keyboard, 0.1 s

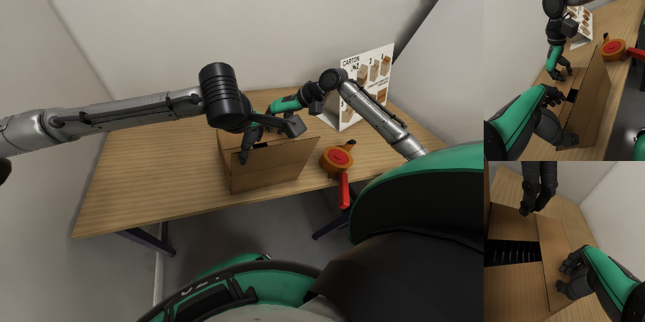R 130 387 434, 0 100 1, -92 -1 40, 18, tips 15 31 124, 21 63 125, 4 65 125, -12 65 122, -27 67 109. L 34 318 285, 0 100 -1, -41 -1 -91, 75, tips 15 -2 125, 21 -92 125, 4 -92 125, -12 -93 122, -28 -93 108. Base. Camera 1326, 3 80 60, 100 -4 0

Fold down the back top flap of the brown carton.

R> z12 middle -1 -1 0 L> a3 f3 w10
